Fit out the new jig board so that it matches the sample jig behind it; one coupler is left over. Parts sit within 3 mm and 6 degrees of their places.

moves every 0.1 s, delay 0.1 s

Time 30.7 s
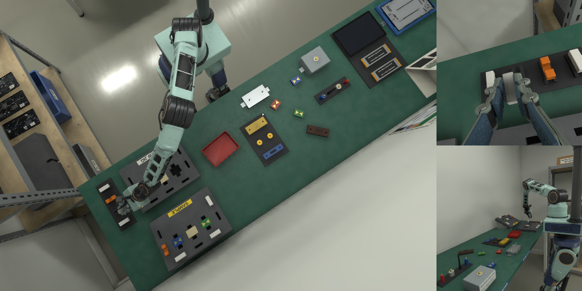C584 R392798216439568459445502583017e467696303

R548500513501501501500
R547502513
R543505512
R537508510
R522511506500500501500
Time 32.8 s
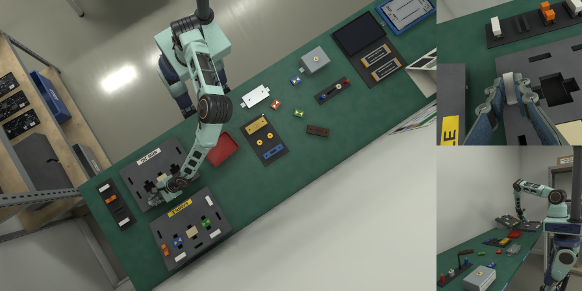C584 R421808224439568460445501584017e496699306

R500502500
hold
hold
R500501500500500500515
R500501500500500500511
R500501500
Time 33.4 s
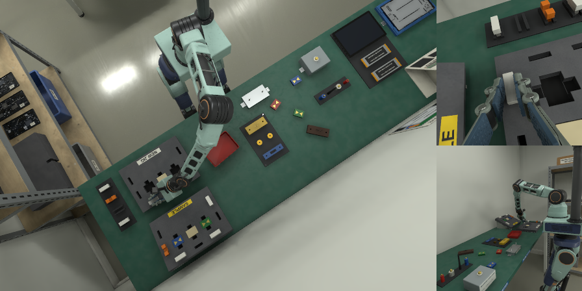C584 R422809224439568460445501584021e496700306

hold
R500495500
R500488500
R493483495500500500508
R481484486
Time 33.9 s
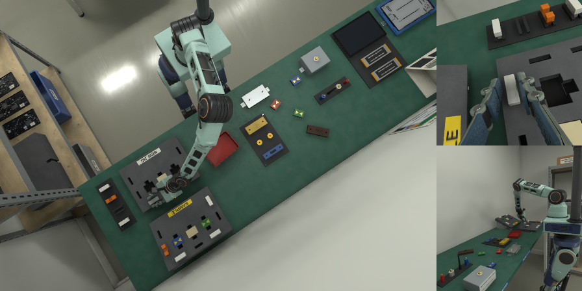C584 R421806224439568459445501584028e496698307

R469489477
R461495472
R457498469
R457500469
R459500470500499500500
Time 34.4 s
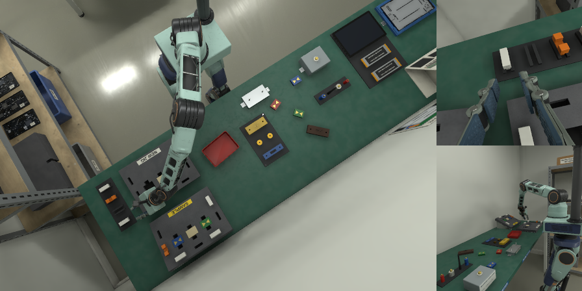C584 R402801210439568461446500584036e474699302

R462501472
R470503478
R481506486
R491505492
R498503497
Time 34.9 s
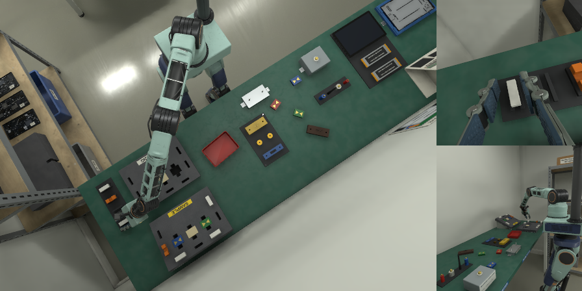C584 R386803199439569461446500584036e453713300

R500501499500500500500
hold
hold
hold
R501505500499500499500
R501510500
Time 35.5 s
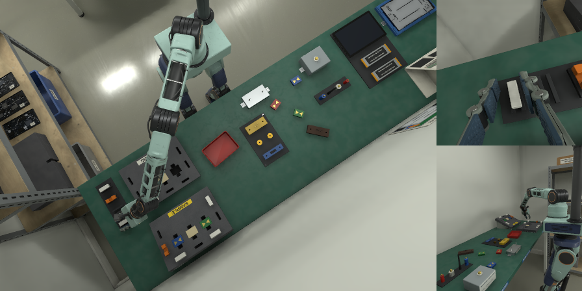C584 R385803198439569461446500584036e453715300

R500515501500500499500
R499516500
R500515500
R500511500
hold
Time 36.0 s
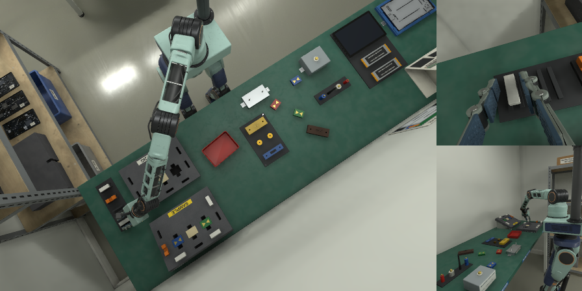C584 R386811199440569460446501584036e452721300

hold
hold
R501500499500500499472
hold
R500500500500500500500
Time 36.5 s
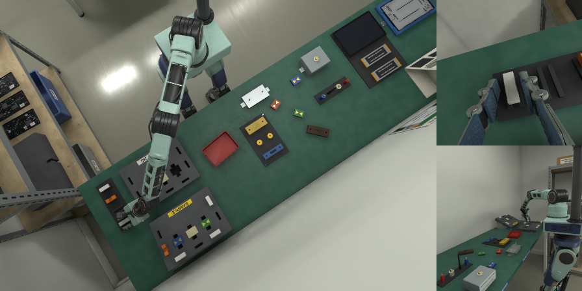C584 R386812198440570460446501584034e452721300

hold
R500500500
hold
hold
hold
R500491500
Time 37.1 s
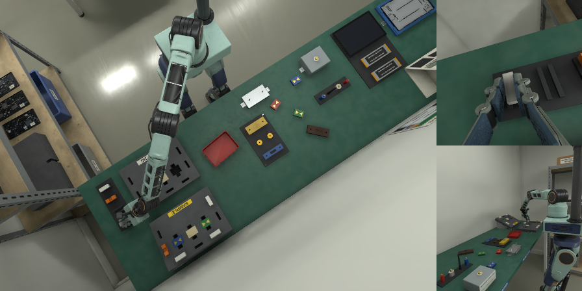C584 R386812199440570460446501584017e452721300

R501481501
R508471505
R517467511
R530476520
R541489528
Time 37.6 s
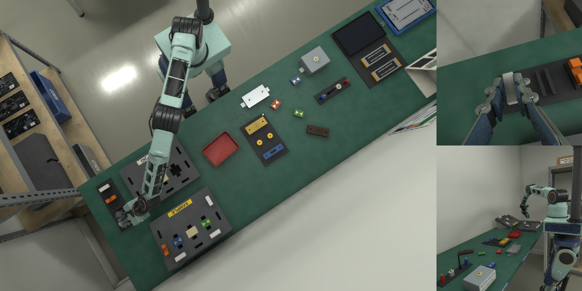C584 R393798203441570459445502584017e460703302

R545497531501501501500
R545499532
R544501532
R545501533
R545501532501500501500
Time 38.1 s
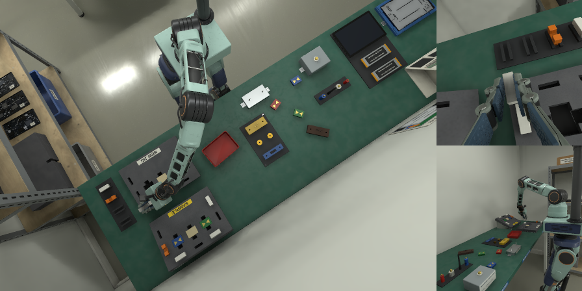C584 R415797219440569459445502584017e482691306

R545501531
R546501531
R546500531501501501500e543494523
R545500531e539495524
R545502531e534494525
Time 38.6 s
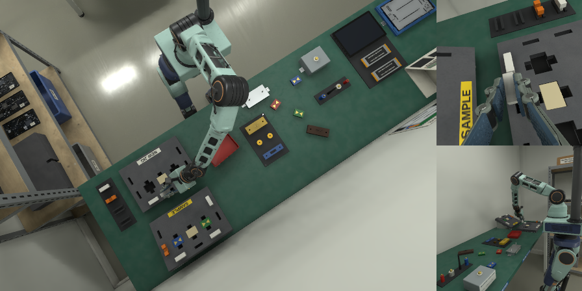C584 R440797236440569460445501583017e507686317

R541505528e529497522
R535508524e524500519
R523512516e516505510
R511513508e510509502
R504509502e504506499
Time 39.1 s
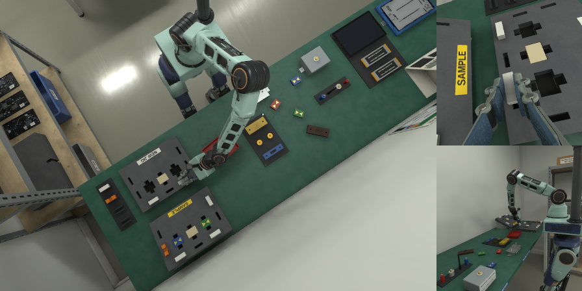C584 R459802248439569460445500584017e524687328

Re500502499
hold
hold
hold
R501502500
R501505500500499500500
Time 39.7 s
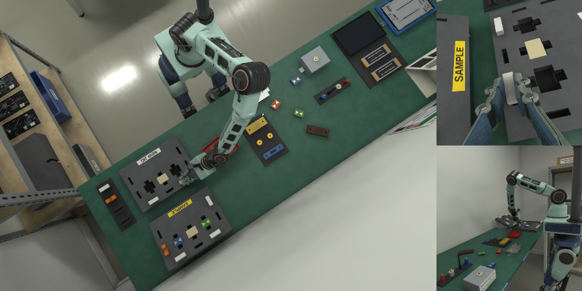C584 R459803248440569460445500584017e524687328

R501506500
R501506500
R500506500
R500506500
R500505500
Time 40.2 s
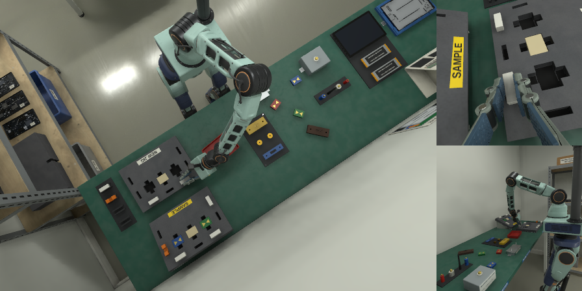C584 R459806248440569460445500583017e525690327

R500506500
R500506500
R500505500
hold
R500501500
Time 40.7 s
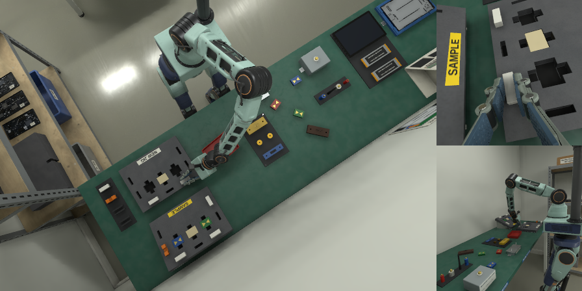C584 R460809248440569460445500583017e526693327

hold
hold
R500501500500500500514
R500501500500500500511
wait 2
R500495500
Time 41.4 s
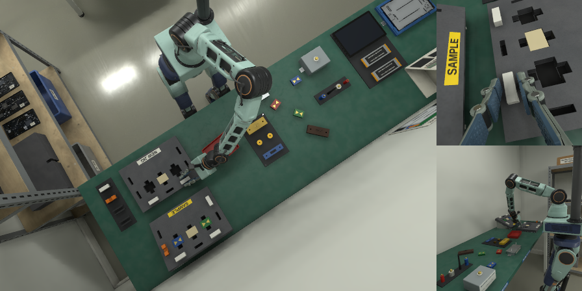C584 R460809248440569460445501583028e526693326

R500488500
R506480502500497500528
R517475505500492499500
R528474507501487499500
R535476509501484499500
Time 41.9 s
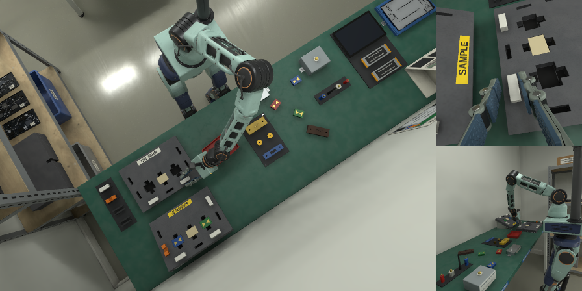C584 R463801249443570456440501580036e527686332

R539479510501483499500
R541480510502482499500
R539481510502482499500
R539483510502482499500
R541486510502482499500
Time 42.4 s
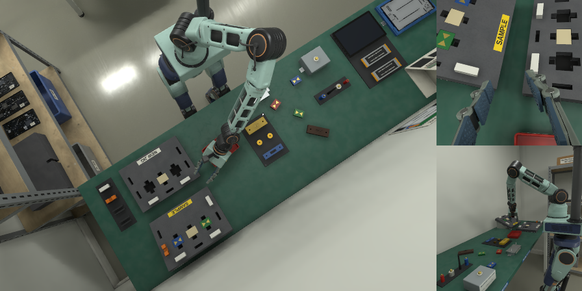C584 R484789255462572442417501556056e535676351

R540491510503483499500
R539495510503483499500
R539498510502482499500
R540500511502482499500
R540500511502482499500
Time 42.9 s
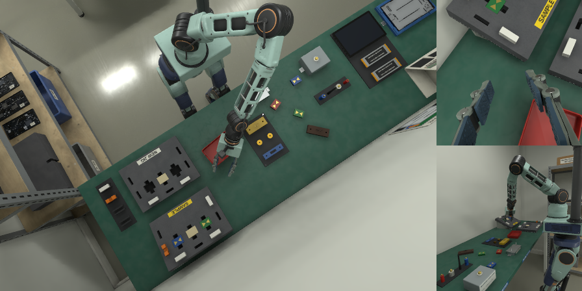C584 R506785260484576437403500525056e541675368

R538500511502482500500
R537500513502482500500
R537500515502482500500
R536500517502481500500e505505517
R533500518502482500500
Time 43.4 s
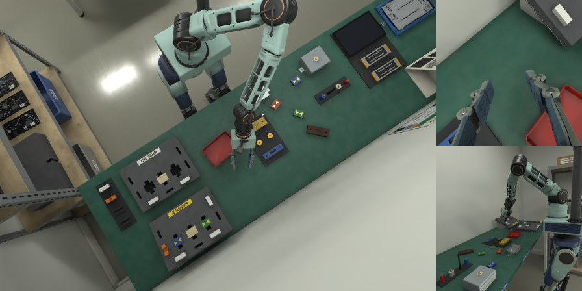C584 R527785268506578438400500491056e544677378

R532501520501482500500
R532500522501481500500
R532500523501481500500
R530500523501482500500
R529500524501482500500e501501511
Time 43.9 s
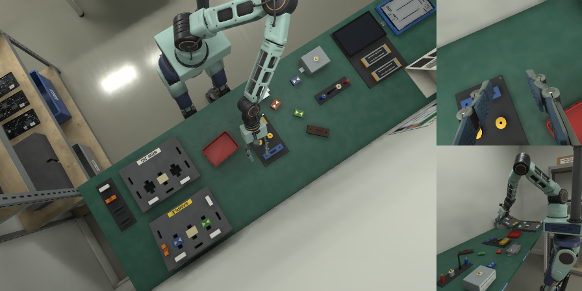C584 R545785279526580446410500457056e545678386

R529500525501482500500
R529501526500481499500
R528500526500482499500
R527500527500482500500
R527500529500481499500e499500509
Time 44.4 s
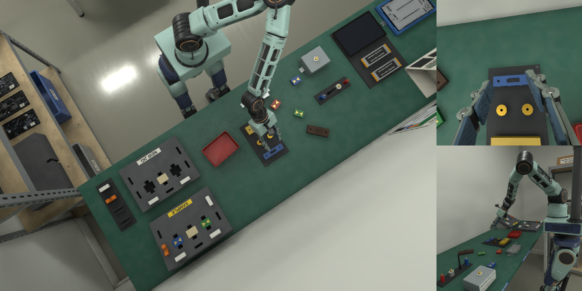C584 R561785293543580458430500429056e545678392

R525500530500481499500e500502508
R524500531500482499500
R523500533500482498500
R521500534500482498500
R521500535500481498500
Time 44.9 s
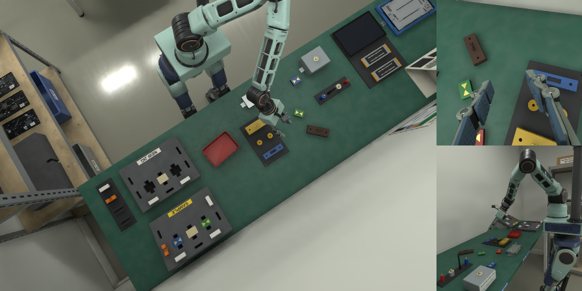C584 R575785310556579475459500409056e544677398

R520500537500481498500e499501509
R519500539500481498500
R516500540500482498500
R516500542500482498500
R515500544500482498500e497500511
